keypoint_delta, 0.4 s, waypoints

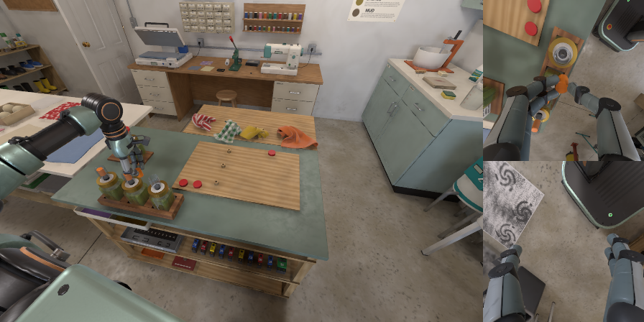R 281 948 -192, -2 98 -18, -50 15 85, 126, tips 0 -75 146, 12 74 147, -12 74 147. L -366 480 461, 0 100 0, 12 0 -99, 11, tips 0 14 144, 12 -15 146, -12 -14 146. Base. Camera 1588, 0 69 72, 100 0 0

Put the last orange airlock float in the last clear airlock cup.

R500500500t500500500i500500500m500500500 L536525508498500508502500486t500492497i500506498m500508497 B500500500
